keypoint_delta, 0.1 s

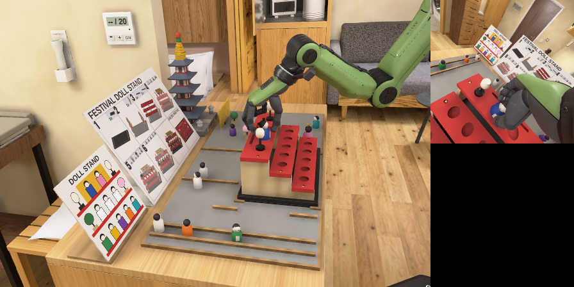R 100 425 926, 2 100 1, -100 2 -1, 34, tips 15 22 124, 24 71 126, 6 71 125, -10 41 59. Base. Camera 592, -3 45 89, 100 7 0

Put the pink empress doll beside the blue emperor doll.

R500463499504500503495500503t500499500i500502500m500501500r500499504 B500500500
